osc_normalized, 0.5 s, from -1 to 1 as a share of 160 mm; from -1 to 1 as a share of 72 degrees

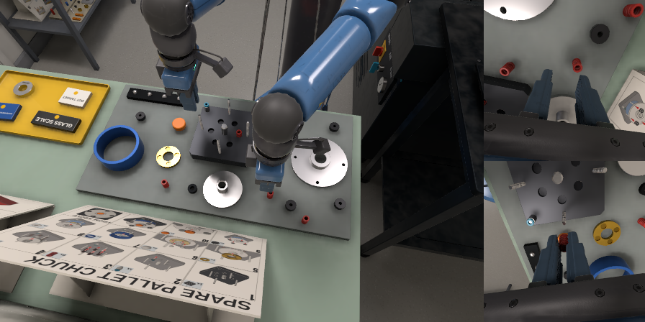R 487 -196 138, 0 0 -100, 99 13 0, 12. L 590 10 73, -1 0 -100, 99 16 -1, 32. Base. Camera 852 40 659, -44 -14 -89, -29 96 -1

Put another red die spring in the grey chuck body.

[-0.010, 0.189, -0.319, -0.004, -0.003, -0.029, 1.00, 0.075, 0.067, -0.076, 0.000, -0.004, 0.005, 0.32, 0.000, 0.000, 0.000]
